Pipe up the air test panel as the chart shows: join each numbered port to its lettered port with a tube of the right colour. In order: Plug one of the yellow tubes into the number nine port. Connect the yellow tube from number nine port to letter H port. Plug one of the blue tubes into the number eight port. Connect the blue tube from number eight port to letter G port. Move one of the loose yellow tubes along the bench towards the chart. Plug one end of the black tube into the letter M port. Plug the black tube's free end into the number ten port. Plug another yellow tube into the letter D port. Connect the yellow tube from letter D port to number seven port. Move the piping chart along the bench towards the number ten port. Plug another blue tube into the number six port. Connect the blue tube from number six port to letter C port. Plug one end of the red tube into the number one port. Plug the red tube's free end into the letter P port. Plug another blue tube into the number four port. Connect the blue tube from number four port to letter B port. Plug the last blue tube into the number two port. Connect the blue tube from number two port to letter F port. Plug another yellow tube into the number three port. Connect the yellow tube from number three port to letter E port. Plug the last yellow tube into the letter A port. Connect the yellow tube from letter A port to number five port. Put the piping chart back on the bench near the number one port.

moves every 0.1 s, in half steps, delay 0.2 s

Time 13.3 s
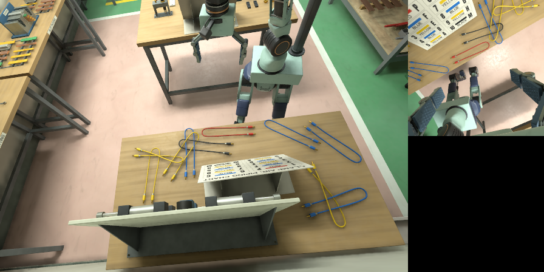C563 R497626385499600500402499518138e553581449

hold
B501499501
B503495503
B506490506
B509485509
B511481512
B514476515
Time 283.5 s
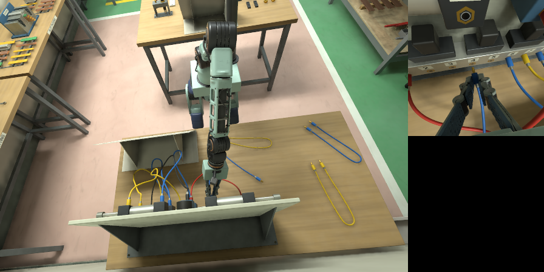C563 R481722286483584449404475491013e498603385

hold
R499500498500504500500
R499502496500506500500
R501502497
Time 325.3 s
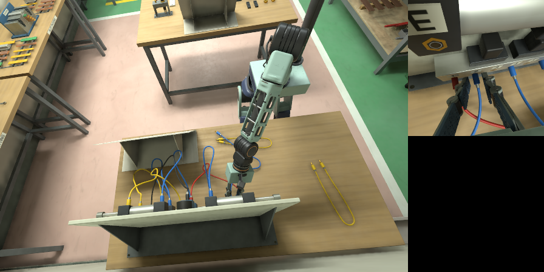C563 R504722282482584448404474492030e548603375

R535428545503512497500
R542422553504518494500
R547418558504520494500
R545420558504518494500e575462570
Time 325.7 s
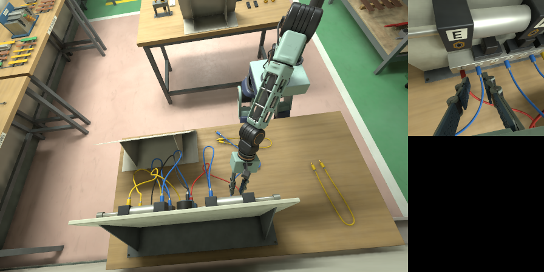C563 R509709290481584450403476496030e558594384

R535434558504522494500
R515460556504530492500
R497482552502536493500
R486494545500538494500
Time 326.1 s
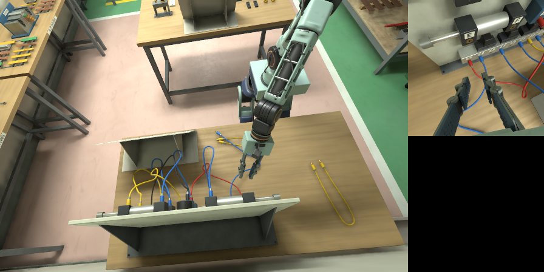C563 R519692303478586454402480510030e573586399

R483498544501540496500
R484502546501538496500
R485504548498538494500
R483506550498538494500
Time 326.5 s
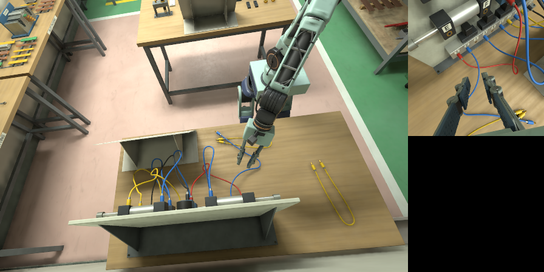C563 R517690314471588462408486537030e578584404

R483508555499538496500
R483510556497538497500
R484510558497538497500
R483514561497538497500
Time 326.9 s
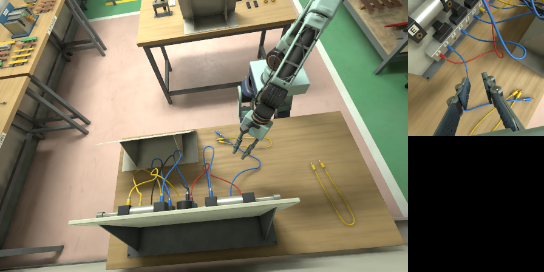C563 R513691325465588469422490562030e583584407

R480520558499536496500
R477526556499538496500
R475532555499538496500
R474538553497538497500
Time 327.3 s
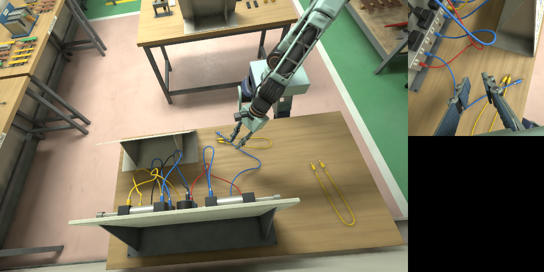C563 R510694338460589477442494581030e588585408

R471544550497538497500
R468548549499538496500
R469548545499538496500
R470544542499538496500
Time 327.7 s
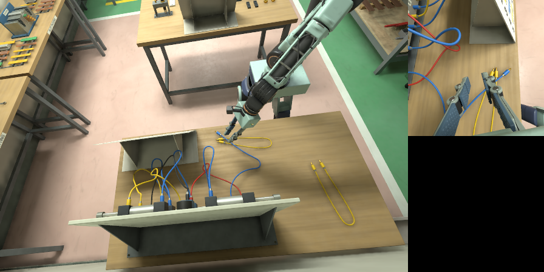C563 R504702349457590487467498595030e590588400

R473538539499538496500
R478530535498538494500
R481522532499538496500
R486516528499536496500
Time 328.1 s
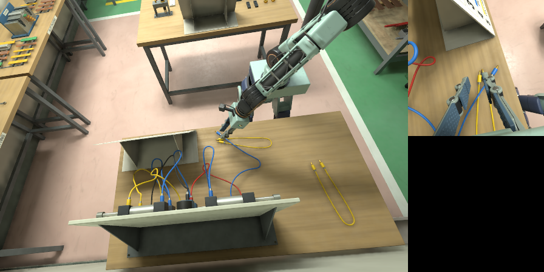C563 R497712359458591499496499600030e588593388

R489510525499538496500
R491506524499538496500e502530461
R492512520499536496500e497530461
R492526520498538494500e486532458
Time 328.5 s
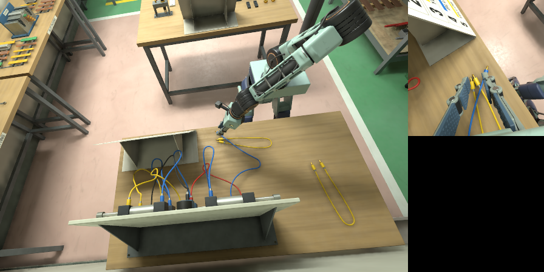C563 R494716365463592509525500597030e586599379

R493538515498532494500
R495544510497522497500
R499534504497510499500
R501516502500504500500
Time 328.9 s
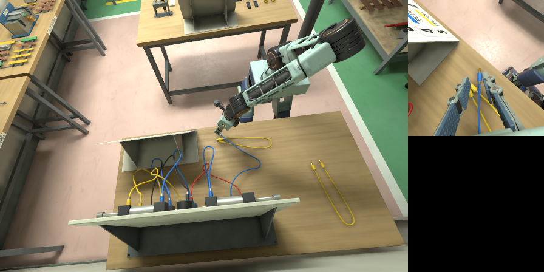C563 R492721369470594517550500587030e584606370

hold
hold
hold
R501516504497500497500
